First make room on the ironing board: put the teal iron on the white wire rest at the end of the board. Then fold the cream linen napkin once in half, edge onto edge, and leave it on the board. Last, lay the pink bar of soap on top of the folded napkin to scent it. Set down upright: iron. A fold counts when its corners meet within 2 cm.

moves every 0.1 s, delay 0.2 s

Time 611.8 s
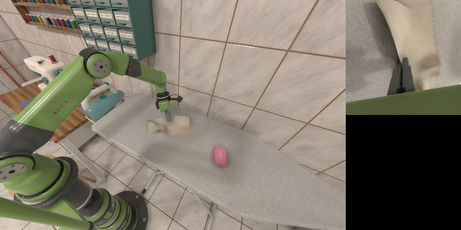C544 R495630367519594472501471404002

R517501484505514507500
R514501485505510507500
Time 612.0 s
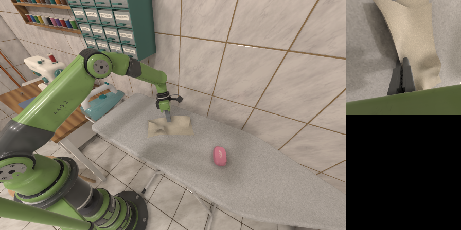C544 R497630366515595473497473404002

R508499485506502508500
R502497484506495510500
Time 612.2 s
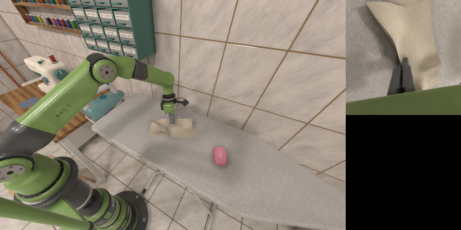C544 R500630363508597475489476404002

R499496485506491510500
R498496486505491510500
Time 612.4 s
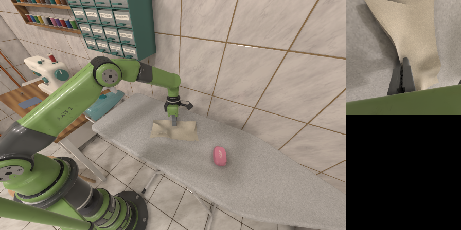C544 R501630359502598480490480403002

R499497491503494506500
hold
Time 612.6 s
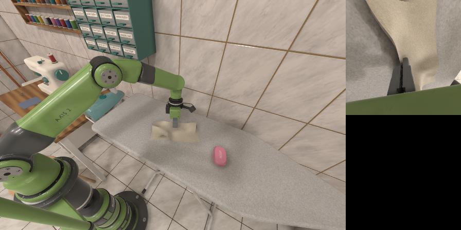C544 R501629356496599484498484401002

hold
R500500500500500500500
